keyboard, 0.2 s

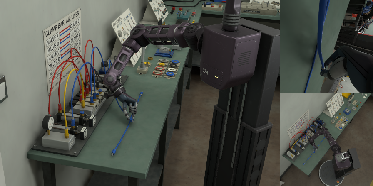R -13 886 1518, 11 62 -78, 92 24 32, 2, tips 10 28 105, 13 47 106, 6 37 53, -8 34 48, -17 32 45. Base. Camera 924, 1 45 89, 100 -3 0

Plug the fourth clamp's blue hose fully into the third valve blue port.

> a3 r3 s1 k6 q7 j9 x2
